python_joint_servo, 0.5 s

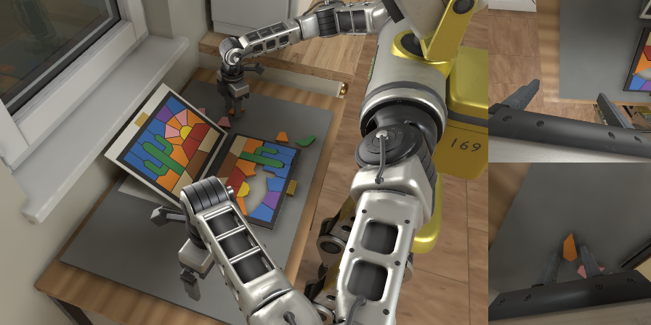R joints 54 41 -70 83 -116 81 -13, 477 -241 31, 1 0 -100, -79 61 -1, 40. L joints 57 90 -68 132 -98 81 33, 296 341 170, 1 0 -100, -18 -98 0, 110. Torso joints 474. Base. Camera 132 637 839, 22 -63 -75, -94 -33 0
right.servo_j([0.935, 0.719, -1.230, 1.443, -2.026, 1.409, -0.234])
right.gripper.move(0.040)
left.servo_j([0.989, 1.563, -1.185, 2.299, -1.709, 1.421, 0.568])
left.gripper.move(0.110)
torso.move(0.474)
base.move(0.000, 0.000, 0.000)

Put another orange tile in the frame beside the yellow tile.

right.servo_j([0.934, 0.721, -1.228, 1.439, -2.019, 1.407, -0.241])
right.gripper.move(0.030)
